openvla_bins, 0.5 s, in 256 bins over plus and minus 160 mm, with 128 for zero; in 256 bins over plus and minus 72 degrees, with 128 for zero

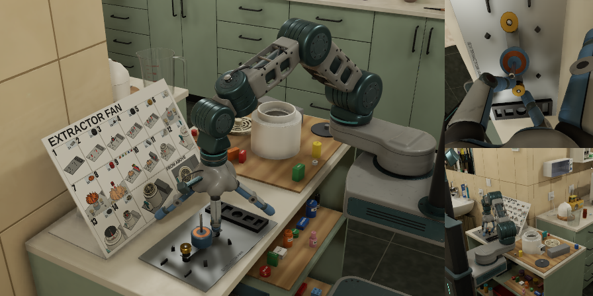R -16 167 1268, 2 88 48, -5 -48 88, 20, tips 0 -20 157, 129 0 133, 0 19 158, -127 0 135. Base. Camera 797, -1 -88 -47

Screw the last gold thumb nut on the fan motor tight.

128 128 127 128 119 123 36 128 122 129 128 128 128 128 136 131 128 128 128 128 128 128
